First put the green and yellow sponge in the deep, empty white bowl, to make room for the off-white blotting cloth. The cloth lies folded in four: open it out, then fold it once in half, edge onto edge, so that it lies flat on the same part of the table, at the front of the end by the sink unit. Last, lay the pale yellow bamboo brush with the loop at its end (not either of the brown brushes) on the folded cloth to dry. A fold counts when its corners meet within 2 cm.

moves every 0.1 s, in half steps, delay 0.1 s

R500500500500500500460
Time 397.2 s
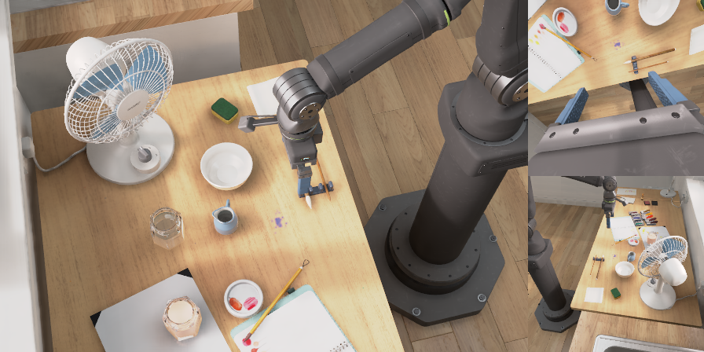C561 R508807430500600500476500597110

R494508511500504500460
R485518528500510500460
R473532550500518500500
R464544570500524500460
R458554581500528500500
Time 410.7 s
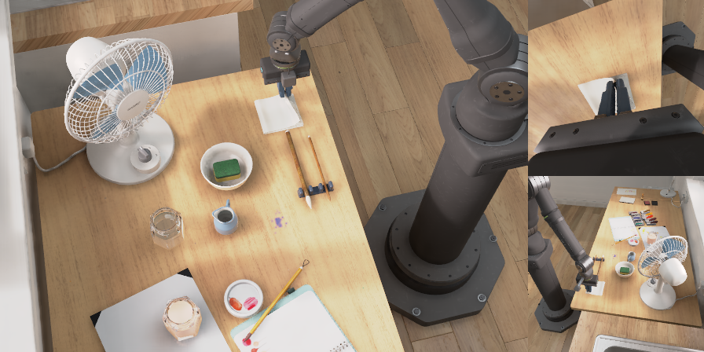C561 R505869517501600500597499524004

R497496500
hold
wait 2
R486484497
R468466495
R447454490
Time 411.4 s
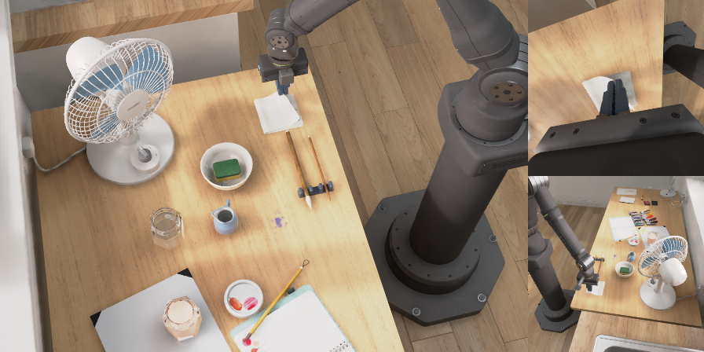C561 R502866517500600500597500524002

R434458488
R420472485
R414490485
R416516483
R423538485
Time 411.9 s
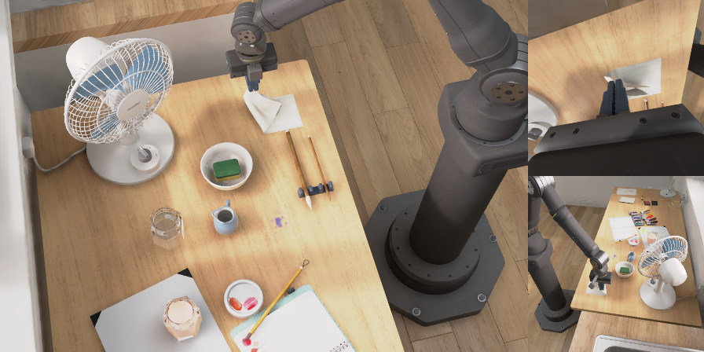C561 R481860513501600500597499524002

R438554487
R455558490
R472550493500500503500
R484536498
R493520498
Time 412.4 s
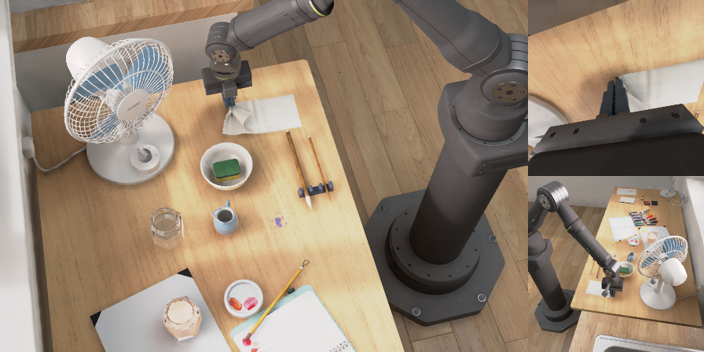C561 R470872511500600500597500524002

hold
hold
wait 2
R501500501500500500523
hold
R500502500
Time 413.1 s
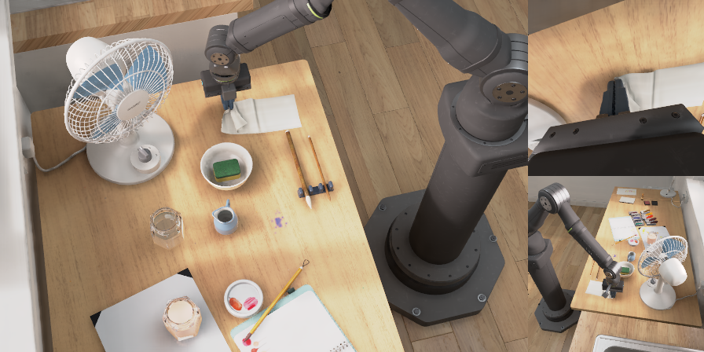C561 R470873511500600500597500524002

hold
hold
hold
hold
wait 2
R482500492500500500515
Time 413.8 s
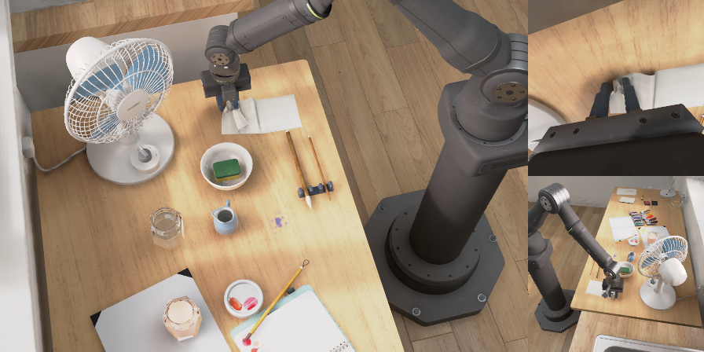C561 R470874511500600500597500524025

R465500486
R458500482
R459496483
R465486483
R478470485500498500500
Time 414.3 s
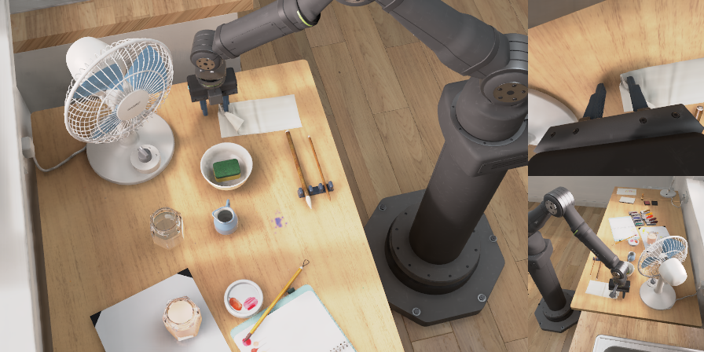C561 R461873507500600500597500524040

R496460484500482500500
R512462481500464500500
R518478481500446500500
R516490479500430500500
R518500478500424500500
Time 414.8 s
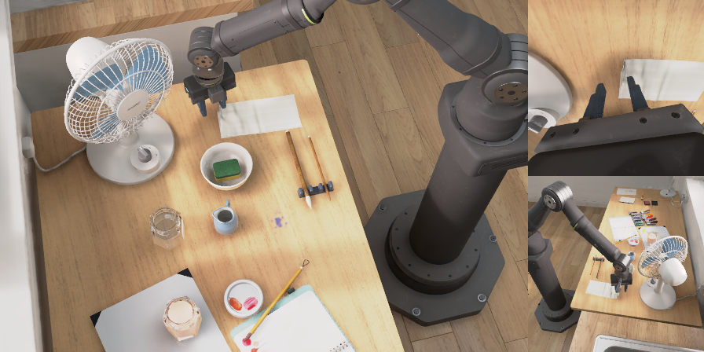C561 R462865502500600500586500552040

R519500477500424500500
R520502478500426500500
R520502478500424500500
R522502477499424499500
R519502477499424499500
